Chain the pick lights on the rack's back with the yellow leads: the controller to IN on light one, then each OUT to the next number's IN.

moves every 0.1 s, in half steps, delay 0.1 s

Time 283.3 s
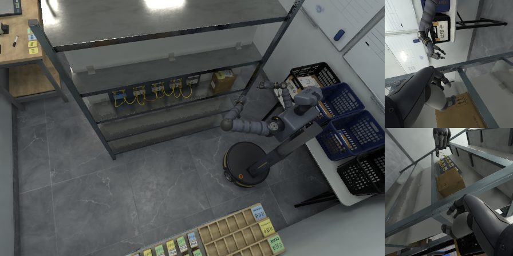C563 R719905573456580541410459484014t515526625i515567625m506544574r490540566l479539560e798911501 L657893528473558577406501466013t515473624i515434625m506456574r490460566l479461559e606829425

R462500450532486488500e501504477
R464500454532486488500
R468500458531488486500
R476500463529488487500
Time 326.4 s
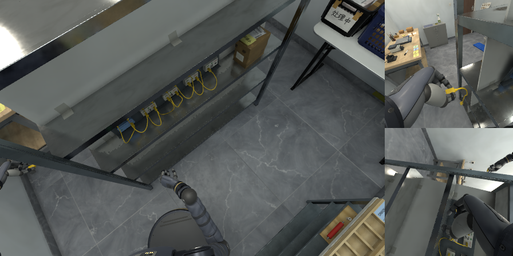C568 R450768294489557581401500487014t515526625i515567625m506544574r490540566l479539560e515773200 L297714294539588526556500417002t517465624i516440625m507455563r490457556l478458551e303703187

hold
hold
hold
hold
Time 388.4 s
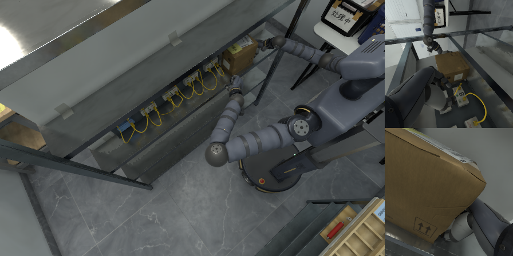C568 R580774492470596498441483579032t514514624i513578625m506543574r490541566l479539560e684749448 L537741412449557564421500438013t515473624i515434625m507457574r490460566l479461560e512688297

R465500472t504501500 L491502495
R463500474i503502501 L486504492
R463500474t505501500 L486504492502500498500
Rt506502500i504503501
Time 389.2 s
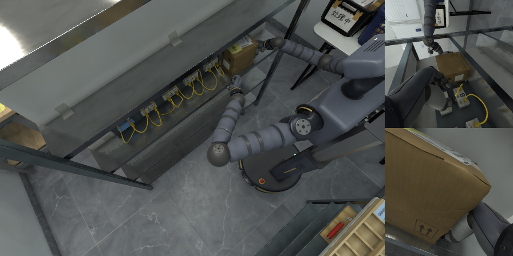C568 R580774492471596500443483580032t513513624i513578625m506543574r490541566l479539560e683750447 L539741413450556566421500439016t515475624i515431625m507457574r490460566l479461560e511690298

R494502501i506505500 L522558545513530504500t500518500i500482500
R503502506 L526556546513530504500
R505502503 L530554544513530504500
Ri503504501 L532554543513530506500
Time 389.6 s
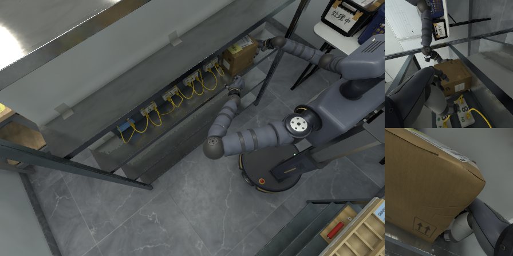C568 R581774493470595498441483579032t517514624i517579625m506543574r490541566l479539560e685749448 L543752422462550578411502455045t515494624i515412626m507456574r490460567l479461560e509697306

R500498498t502502500i503504501 L532556543513530506500
Rt500501500 L532556545513530504500
Ri500503501 L530554545515528504500
Rt498500500i499502500 L528550544513526504500
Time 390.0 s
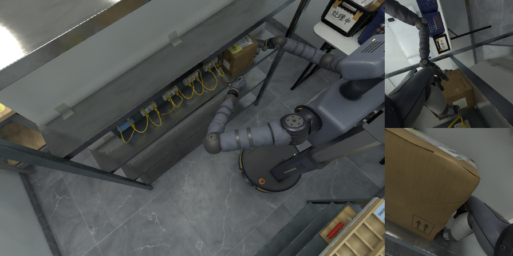C568 R582774493470595498440483578031t519516624i519581626m506543574r490541566l479539560e686749448 L552765434482539590402502480047t515496624i515411626m507456574r490460567l479461560e511718318

Rt497499500 L513536538507516503500
Rt497500500i498501499 L500518535502506502500
R498500500t498505500i498496500m500500499r500500499l500500499 L496514533
R498500498t498499500i498498500m500501500r500499500l501500500 L494512534
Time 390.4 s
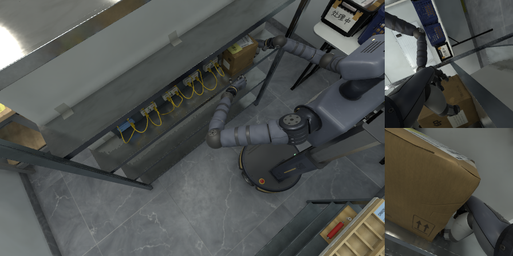C568 R582774493470595497440483578032t517516624i517581626m506543574r490541566l479539560e686749448 L555771442490534593401501490047t515496624i515411626m507456574r490460566l479461560e513723325

Rm500501500 L492512536
Rm500500501 L494512536
L495508529
Ri499499499r500501500 L494504523
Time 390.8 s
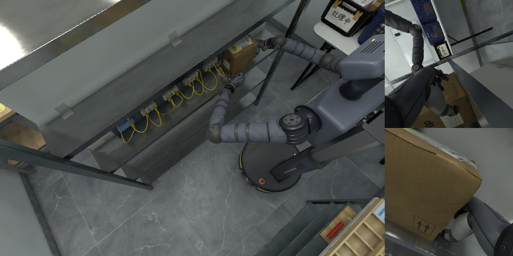C568 R581774493470595497440483578032t515515624i515579626m506544574r490540566l479539560e685749448 L554774450491534593401501490047t515496624i515411626m507456574r490460566l479461560e515726332

Ri500500499 L494504521
L495504519
Ri500501500 L496502511
hold
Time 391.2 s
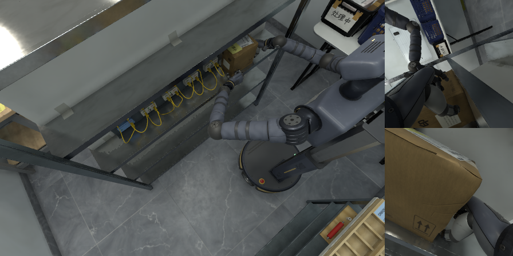C568 R581774493470595497440483578032t515515624i515579625m506544575r490540566l479539560e686749448 L552775454491534593401501490047t515496624i515411626m507456574r490460566l479461560e516727337

hold
hold
L507500503
L514500508
L516500511
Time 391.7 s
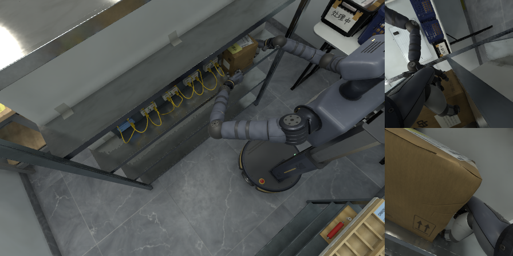C568 R581774493470595497440483578032t515515624i515580625m506544575r490540566l479539560e686749448 L553775455491534593401501490047t515496624i515411626m507456574r490460566l479461560e516727337

L516500509
R502500500500498500500 L518500501500496500500
R502500498 L523500492500492500500
R504500497500496500500 L523502490500490500500
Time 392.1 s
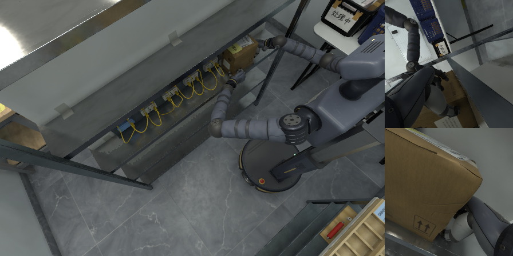C568 R582774493470595497439483578032t515515624i514580625m506544575r490540566l479539560e686749448 L557776456487535593401501486050t515498624i515411626m507456574r490460567l479461560e517728338

R505500495 L519500491502490500500t500496501
Ri501499501 L513498494
Lt501495501
Lt500494501
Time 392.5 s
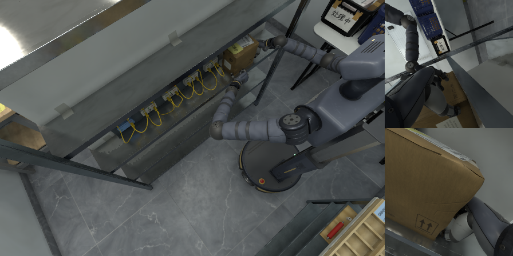C568 R582774492470595497438483577032t514515624i515580625m506544575r490540566l479539560e687749448 L559776455483534593402501482050t515499624i515411626m507456574r490460567l479461560e518730337

Rt501499500 Lt500493500
L502500500
R497500496500496500500i501498500 L503500495500498500500t500493500
R495500493500494500500 L505500491500496500500t500493500
R489500486500494500500t501499501 L501498484500494500500
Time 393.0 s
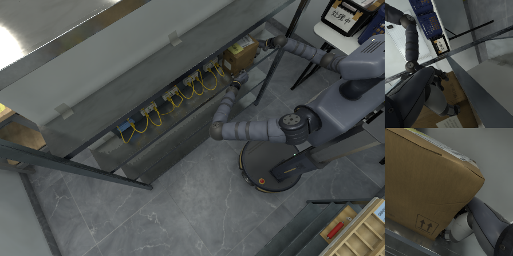C568 R582774492470595496437483576032t514514624i515580626m506544575r490540566l479539560e687748448 L559776454482534592402501481048t515497624i515411626m507456574r490460566l479461560e518730336

R480500477498494500500 L492498477500494500500
R473500472498494500500 L485500472500496500500
R471500473500494500500 L481500475
R480500479t501500500i503496500 L487500484500498500500
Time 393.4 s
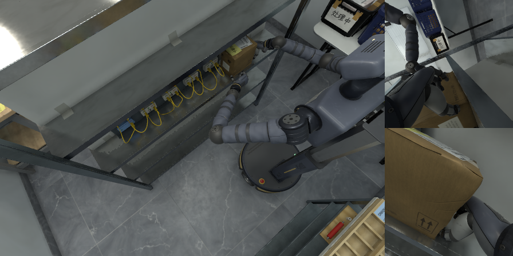C568 R578774488470595495435483574034t515513625i514581626m506544575r490540566l479539560e684749448 L557776449478534591403501477045t516494624i515411626m507456574r490460567l479461560e517730330

hold
Rt500501499i503496499 Lt499498500
R497500496
R497500496 L498500500t499499500
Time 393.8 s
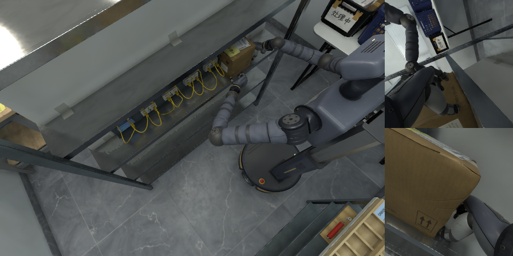C568 R577774487470595495434483573032t515514625i515579625m506544575r490540566l479539560e683749447 L556776448477534591403500476045t516494624i515411626m507456574r490460566l479461560e517730329

R500498502i502497500 L489500494
R501498508 L478500490500502500500t499499500
R500498512 L473500499500508500500t499501500
R496498511i499500500 L475500510500516500500t500502500
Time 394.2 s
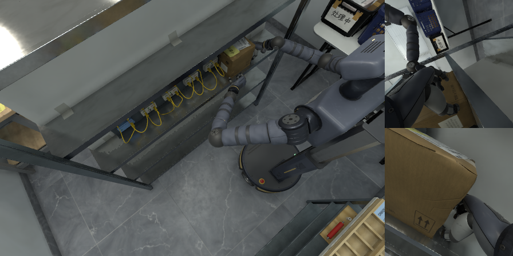C568 R577774489470595495434483573031t515515624i517577625m506544575r490540566l479539560e683749448 L553776447480534592402500478044t515493624i515411626m507456574r490460566l479461560e516729327

R492500512i498502500 L475500519500518500500t500503500
R492502512 L479500520500518500500
R493502505 L492500514
R495500497 L505500507
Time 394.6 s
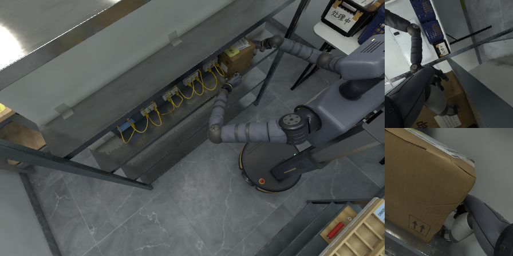C568 R576774491470595495434483573031t515515624i515578625m506544575r490540566l479539560e682748449 L549776450491534594401500490047t515495624i515411626m507456574r490460567l479461560e515727331

R497498494 L511498504500500500500
R497498496 L513498504
L513500502
R498500498i500501501 L512500498
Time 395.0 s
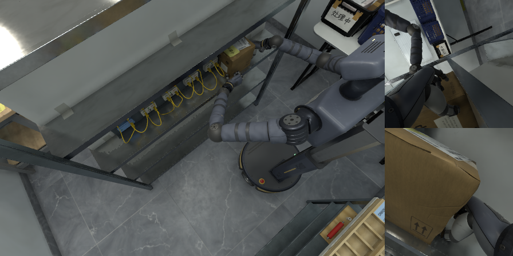C568 R575774490470595495434483573032t515515624i515578625m506544575r490540566l479539560e681748448 L551775451491534594401500490048t515497624i515411626m507456574r490460567l479461560e516727333

L511500494
L511502494t501496501
Lt501495501
Ri500501500 L504500499t501493501
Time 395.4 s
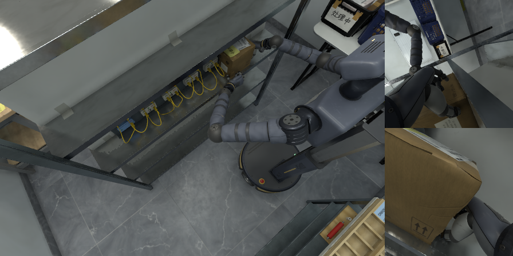C568 R575774490470595495434483573032t515515624i515579626m506544575r490540566l479539560e681748448 L553776450490534594401500490052t514500624i515411626m507456574r490460567l479461560e516728333

hold
Lt501491500
R498500498i501501500
R495500497 L504500497t501490500
R493500495 L505500495
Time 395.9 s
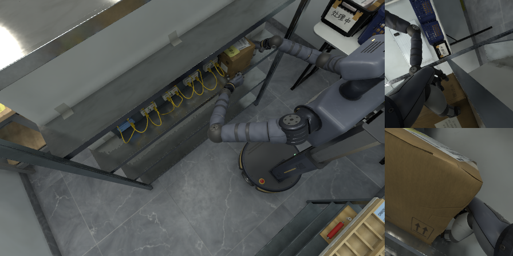C568 R575774490470595495434483573032t515515624i514579626m506544575r490540566l479539560e680748448 L553776450490534594401500490050t515499624i515411626m507456574r490460567l479461560e516728332

R490500492i501501500 L505498491t501490501
R488500490 L505498491
Ri502499500 L505498493
Rt501499501i503498500 Lt500491500
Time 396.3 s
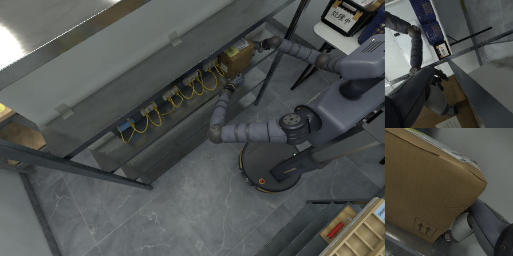C568 R574774490470595495434483574033t514515624i513582625m506544575r490540566l479539560e679748448 L553776449490534594401500490048t516497624i515411626m507456574r490460567l479461560e515727331

Ri503497500 Lt500491500
Ri503496500 Lt500491500
Rt502499500 L502498500t500491500
Ri503495500 L495498505
L488498512t500491500
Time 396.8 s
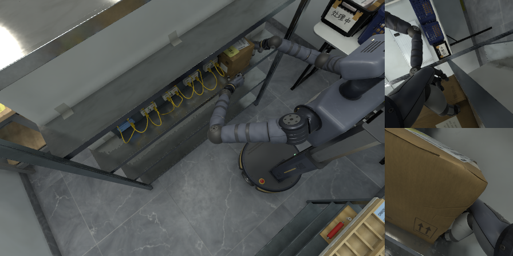C568 R574774490470595495435483574033t514514625i514582625m506544575r490540566l479539560e679748448 L553776449490534593401500490047t516495624i515411626m507456574r490460567l479461560e515727331

Ri504494500 L494498513
R494500491t503499500 L504498513
L513498514t498494500
Ri503493500 L515496516
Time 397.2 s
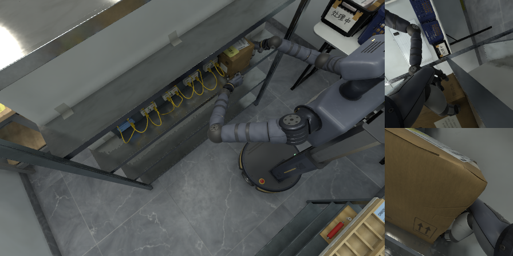C568 R574774489470595496435483574034t515514624i514581625m506544575r490540566l479539560e679749448 L552776450490534593401500489047t517495624i515411626m507456574r490460567l479461560e516727332

R494498491t502500500 L512490512
L510486510
R494498487i504492500 L509488507
R495498485 L513490502t493488501
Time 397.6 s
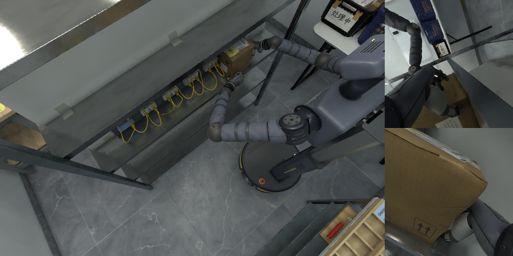C568 R574774490470595496435483574033t515514624i514581625m506544575r490540566l479539560e679749448 L553775451489535593401500488050t520499624i515411626m507456574r490460567l479461560e515727333

R497498484 L514492498t492487501
R499498484i504491500 L514494498t491486501
L510500500t491484501
R496500487t503500500 L509504505
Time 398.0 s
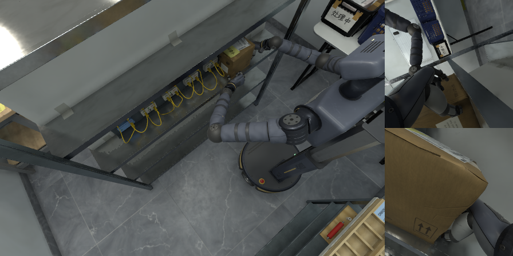C568 R575774489470595496435483574032t515514624i515580625m506544575r490540566l479539560e680749448 L554775450489535593401501488051t520499624i515411626m507456574r490460566l479461560e515727332

L507502507t491484500
Lt493483500
Lt494482500
hold
Ri503492500 Lt495481500
R487500484 L501496504
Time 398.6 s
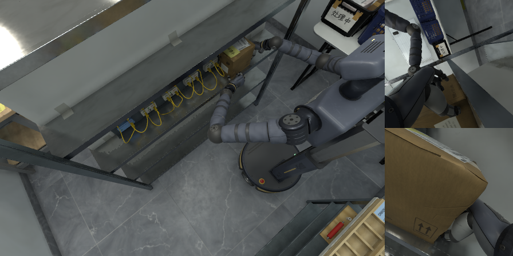C568 R575774489470595496435483574032t515514624i515580625m506544575r490540566l479539560e680749448 L554776449489535593401500488050t515499624i515411626m507456574r490460567l479461560e516728332

R480500479 L496496499
R475502476i504492500 L493496497t496482499
R475502474t504500501 L493496497t496482499
L498496500
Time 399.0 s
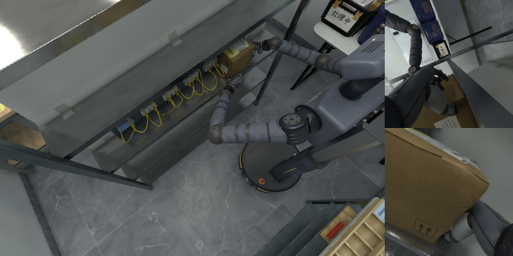C568 R573774488470595496435483574032t514514624i515579626m506544575r490540566l479539560e679749447 L552776448489535593401500488047t515496625i515411626m507456574r490460567l479461560e515727330

R487502482 Lt496484499
Rt506499500 L508496509t497485500
hold
Lt497486500
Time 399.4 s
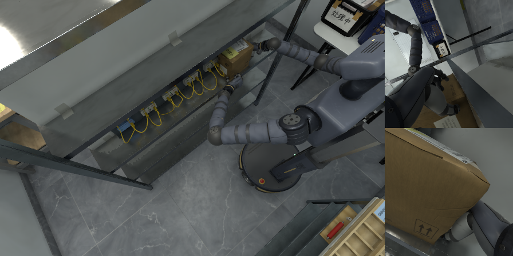C568 R572774487470595496435483574032t513514625i515579626m506544575r490540566l479539560e678749447 L551776447489534593401500488046t516494624i515411626m507456574r490460567l479461560e515727329

R487502482t506499500 L503496506
R484502480t507499500i504492499 L501496504
R484502480 Lt498486500
Rt507500500
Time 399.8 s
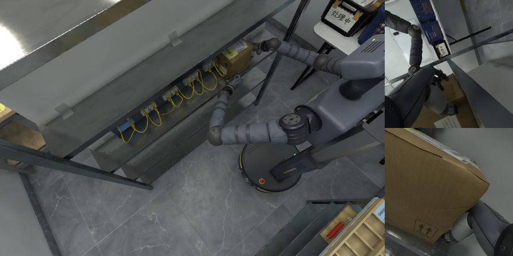C568 R571774486470595496435483574032t514514624i515579625m506544575r490540566l479539560e677750447 L550776447489534593401500488046t516495624i515411626m507456574r490460567l479461560e515727328

Lt498487500
Lt498487500
R489502484 Lt498487500
R492502487 L503498504
R496502490 L500498502t498488500
R501500494t507501501 L496498501t499488500
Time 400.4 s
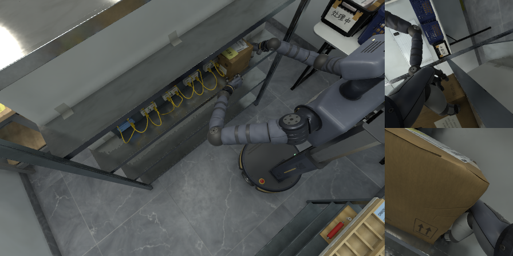C568 R572774486470595496435483574032t516514624i516578625m506544575r490540566l479539560e678750447 L550776446489534593401500489045t516493625i515411626m507456574r490460567l479461560e515727328

R505500495e511494506 L497498496t499490500
R516492501i502496500 L502496486t499492500
R533482502t503500500i501499500 L510492474t499495500
R550478483i498503501 L515488459500502500500t500498500
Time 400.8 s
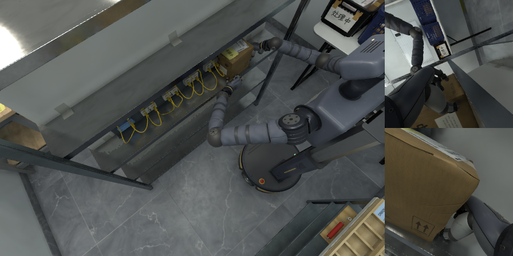C568 R575772487470595495434483573028t521515625i519573625m506544575r490540566l479539560e682748448 L550775443491534594401501490038t516486625i515411626m507456574r490460567l479461560e514726325

R560478459t496499499i497506500 L523486447t500503500
R557476445t495499499i497505500 L526484441t499508500
R553478442t495500500 L529480436t499509500
R549480443i499502500 L529476436
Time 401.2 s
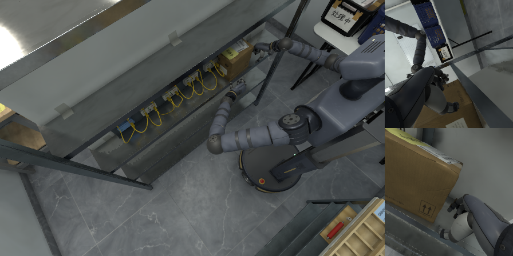C568 R586768478470595495434483573032t517514624i516578625m506544575r490540566l479539560e692749447 L555772432491534594400500490042t515491625i515411626m507456574r490460567l479461560e514724317

R549482445 L532474438
R550480447 L532472440
R546480449 L531472444
R527488469 L518482464
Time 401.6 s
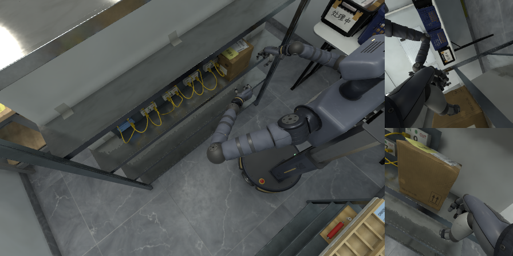C568 R597764466470595495434483573032t515515625i515579625m506544575r490540566l479539560e703749444 L562766419491534594400501490046t515495625i515411626m507456574r490460567l479461560e514719305

R508496488
hold
hold
hold
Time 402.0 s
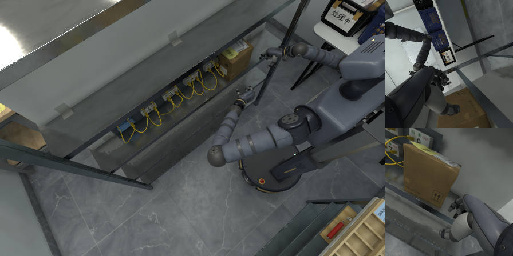C568 R599763463470595495434483573032t515515625i515579625m506544575r490540566l479539560e707749443 L564765416491534594400501490046t515495625i515411626m507456574r490460567l479461560e514717301

hold
hold
R500500500
hold
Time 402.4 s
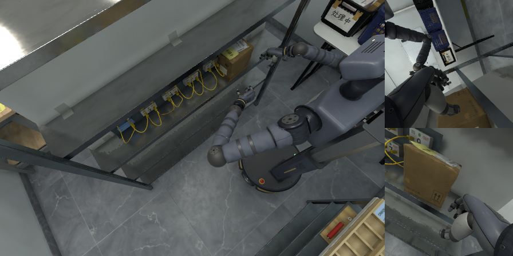C568 R600762463470595495434483573032t515515625i515579625m506544575r490540566l479539560e707749443 L564765416491534594400501490046t515495625i515411626m507456574r490460567l479461560e514717301

hold
hold
hold
hold
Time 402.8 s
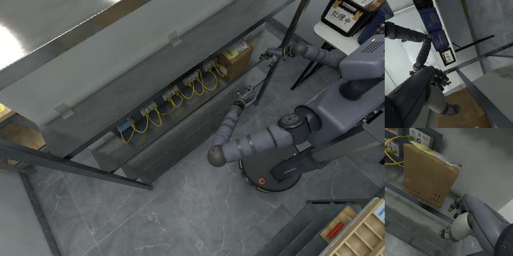C568 R600762463470595495434483573032t515515625i515579625m506544575r490540566l479539560e707749443 L564765416491534594400501490046t515495625i515411626m507456574r490460567l479461560e514717301

hold
hold
hold
hold
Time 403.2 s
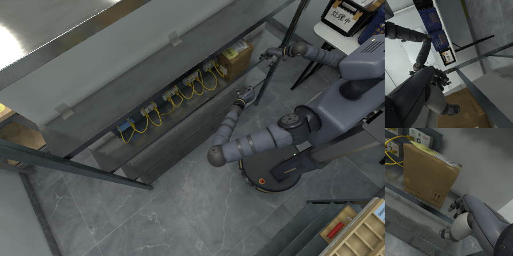C568 R600762463470595495434483573032t515515625i515579625m506544575r490540566l479539560e707749443 L564765416491534594400501490046t515495625i515411626m507456574r490460566l479461560e514717301

hold
hold
hold
hold
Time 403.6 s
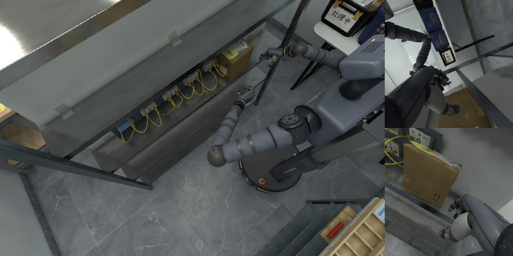C568 R600762463470595495434483573032t515515625i515579625m506544575r490540566l479539560e707749443 L564765416491534594400501490046t515495625i515411626m507456574r490460567l479461560e514717301

done
